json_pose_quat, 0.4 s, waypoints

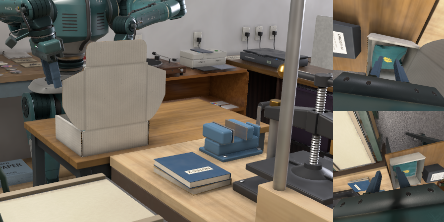R 604 -340 239, 0 21 -98, -100 3 0, 40. L 488 -56 159, 10 -11 -99, 99 -4 10, 31. Base. Camera 1927 -918 561, -78 57 -27, 58 81 4
{"right": {"position": [0.604, -0.340, 0.239], "rotation": [0.076, -0.693, 0.713, 0.076], "gripper": 0.040}, "left": {"position": [0.488, -0.056, 0.159], "rotation": [0.073, 0.722, 0.688, -0.003], "gripper": 0.031}, "base": [0.000, 0.000, 0.000]}

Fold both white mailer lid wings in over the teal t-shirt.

{"right": {"rotation": [0.076, -0.693, 0.713, 0.075]}, "left": {"position": [0.552, 0.052, 0.224], "rotation": [0.074, 0.716, 0.690, -0.071], "gripper": 0.038}}
